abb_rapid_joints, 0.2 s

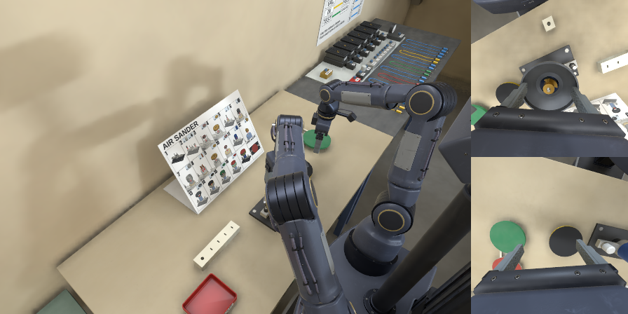R joints -5 10 -24 98 -16 67 -31, 400 -378 150, 0 0 -100, -30 96 0, 107. L joints -39 44 14 77 -22 77 29, 403 -114 168, 0 -1 -100, 49 87 -1, 89. Torso joints 480. Base. Camera 89 508 969, 44 -54 -72, -77 -63 -1
T_ROB_R: MoveAbsJ [-4.7,9.8,-24.2,98.2,-16.0,66.7,-30.7], vmax, fine, tool0;
T_ROB_R: g_MoveTo 107.4;
T_ROB_L: MoveAbsJ [-38.7,43.7,13.6,77.1,-22.4,76.9,29.3], vmax, fine, tool0;
T_ROB_L: g_MoveTo 89.3;
Set_torso [480.5];
Set_base [0.0,0.0,0.0];

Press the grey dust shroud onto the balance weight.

T_ROB_R: MoveAbsJ [-4.7,10.0,-24.2,98.1,-16.0,66.8,-30.7], vmax, fine, tool0;
T_ROB_L: MoveAbsJ [-38.7,44.2,13.5,77.6,-22.6,76.0,29.4], vmax, fine, tool0;
T_ROB_L: g_MoveTo 95.7;
